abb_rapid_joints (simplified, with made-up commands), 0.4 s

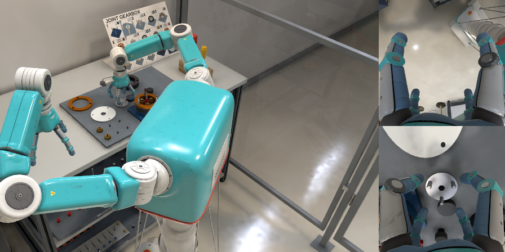R joints 75 79 -81 103 -86 74 -63, 448 -386 906, 0 0 -100, 22 -98 0, 78, tips 0 -45 123, 46 0 123, 0 46 123, -45 0 123. L joints 97 76 -46 115 -54 115 -16, 321 270 1205, 0 0 -100, 0 -100 0, 126, tips 0 73 123, 73 0 123, 0 -73 123, -73 0 123. Torso joints 432. Base. Camera -266 888 1947, 21 -74 -64, -94 -33 6
T_ROB_R: MoveAbsJ [74.6,79.1,-81.4,103.3,-85.9,74.4,-63.1], v10, fine, tool0;
T_ROB_R: g_MoveTo 77.5;
T_ROB_R: Set_thumb [0.0,-45.4,123.4];
T_ROB_R: Set_index [45.7,0.0,123.3];
T_ROB_R: Set_middle [0.0,45.5,123.2];
T_ROB_R: Set_ring [-45.1,0.0,123.3];
T_ROB_L: MoveAbsJ [97.3,75.6,-45.8,115.4,-53.9,114.9,-16.3], v10, fine, tool0;
T_ROB_L: g_MoveTo 126.1;
T_ROB_L: Set_thumb [0.0,72.7,123.1];
T_ROB_L: Set_index [72.8,0.0,123.1];
T_ROB_L: Set_middle [0.0,-72.8,123.1];
T_ROB_L: Set_ring [-72.8,0.0,123.1];
Set_torso [431.6];
Set_base [0.0,0.0,0.0];

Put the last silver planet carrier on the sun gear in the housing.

T_ROB_R: MoveAbsJ [71.7,77.3,-82.3,102.1,-88.3,71.3,-63.0], v80, fine, tool0;
T_ROB_R: g_MoveTo 74.4;
T_ROB_R: Set_thumb [0.0,-44.4,123.4];
T_ROB_R: Set_index [43.7,0.0,123.3];
T_ROB_R: Set_middle [0.0,43.5,123.2];
T_ROB_R: Set_ring [-44.1,0.0,123.3];
